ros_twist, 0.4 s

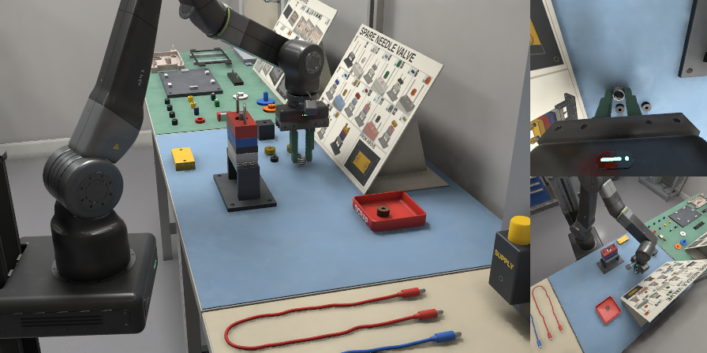R 499 232 22, 0 0 -100, -98 -20 0, 22. Base. Camera 363 -1150 598, 3 91 -41, 100 -4 -1

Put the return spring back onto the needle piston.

twist: {linear: {x: 0.001, y: 0.000, z: 0.006}, angular: {x: -0.01, y: 0.00, z: 0.00}}
gripper: {position: 0.020}
cmd_vel: {linear: {x: 0.000, y: 0.000}, angular: {z: 0.000}}
